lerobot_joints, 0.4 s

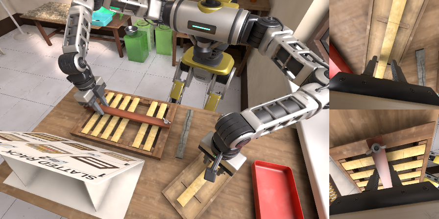R joints -61 147 40 80 -48 63 101, 515 -228 52, -4 16 -99, -97 -23 0, 29. L joints 89 41 -90 81 -91 90 -158, 521 235 44, 0 0 -100, -31 -95 0, 40. Torso joints 285. Base. Camera 754 202 553, -54 -32 -77, -49 87 -2
{"right_j1.pos": -61.1, "right_j2.pos": 146.7, "right_j3.pos": 40.4, "right_j4.pos": 80.0, "right_j5.pos": -47.8, "right_j6.pos": 63.0, "right_j7.pos": 101.3, "right_grip.pos": 26, "left_j1.pos": 89.0, "left_j2.pos": 41.1, "left_j3.pos": -89.7, "left_j4.pos": 80.9, "left_j5.pos": -90.8, "left_j6.pos": 89.7, "left_j7.pos": -158.1, "left_grip.pos": 36, "t1.pos": 285.0, "forward.pos": 0.0, "left.pos": 0.0, "turn_left.pos": 0.0}

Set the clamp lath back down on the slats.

{"right_j1.pos": -61.2, "right_j2.pos": 146.6, "right_j3.pos": 40.5, "right_j4.pos": 80.0, "right_j5.pos": -47.7, "right_j6.pos": 63.1, "right_j7.pos": 101.2, "right_grip.pos": 0, "left_j1.pos": 87.7, "left_j2.pos": 41.0, "left_j3.pos": -90.1, "left_j4.pos": 80.3, "left_j5.pos": -91.6, "left_j6.pos": 88.3, "left_j7.pos": -158.5, "left_grip.pos": 36, "t1.pos": 285.1, "forward.pos": 0.0, "left.pos": 0.0, "turn_left.pos": 0.0}
